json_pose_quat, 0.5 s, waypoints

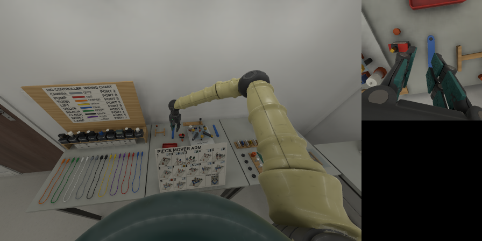R 797 -23 104, 0 0 -100, 46 89 0, 31. Base. Head -5 45. Camera 131 -7 855, 70 -6 -71, -9 -100 0
{"arm": {"position": [0.797, -0.023, 0.104], "rotation": [0.002, -0.238, -0.971, 0.000], "gripper": 0.031}, "base": [0.000, 0.000, 0.000], "head": [-0.089, 0.785]}

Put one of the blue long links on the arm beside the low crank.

{"arm": {"position": [0.805, -0.003, 0.077], "rotation": [0.000, -0.063, -0.998, -0.003], "gripper": 0.035}}
